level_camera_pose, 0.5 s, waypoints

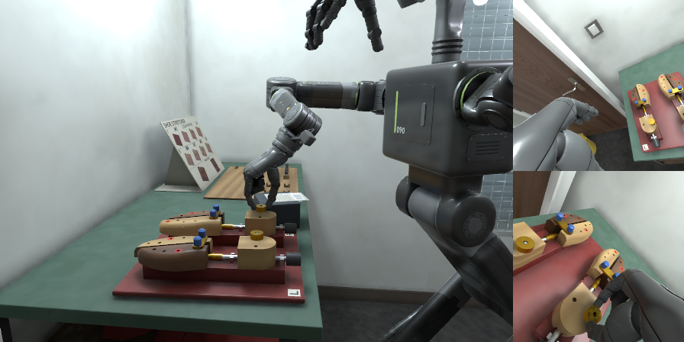R 11 256 779, 1 100 0, -99 1 -17, 10, tips 15 29 124, 16 64 125, 7 45 63, -10 42 56, -22 42 51. L 143 -83 573, 0 100 0, 97 0 26, 96, tips 15 12 123, 21 -106 124, 4 -106 125, -13 -107 122, -28 -104 102. Base. Camera 361, 0 22 98, 100 0 0
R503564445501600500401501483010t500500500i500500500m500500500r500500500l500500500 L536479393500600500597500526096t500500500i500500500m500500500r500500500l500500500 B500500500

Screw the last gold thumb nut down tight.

R502564445500600500444500583000t503516495i501488496 L536479393500600500597500524096
